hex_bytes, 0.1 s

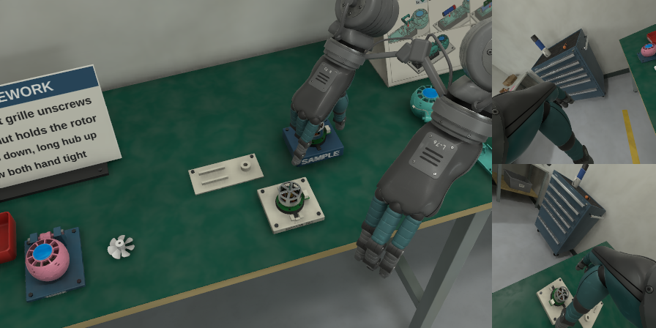R 88 660 603, -2 100 -1, -72 -2 -69, 66, tips 15 -8 124, 15 102 125, 7 43 74, -10 40 66. L 150 538 356, 0 100 0, 69 0 72, 96, tips 15 12 123, 21 -106 124, 4 -106 125, -13 -107 122. Base. Camera 829, -4 76 64, 100 5 0

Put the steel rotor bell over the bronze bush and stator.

8047FC7F480080080050F800800800800800800800800800800800800800800800800800800000800800800800800800800800800800800800800800800
